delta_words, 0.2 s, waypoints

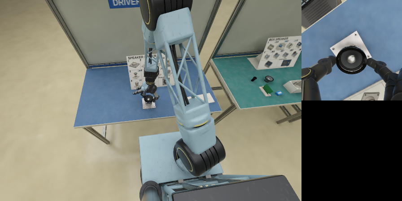R -17 833 538, -6 99 -10, -88 -1 47, 74, tips 0 -50 175, 30 125 157, 0 47 176, -30 125 157. Base. Camera 917, 0 85 52, 100 0 0

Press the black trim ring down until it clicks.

R close 18t500505500i500493506m500490500r500492507 B500500500
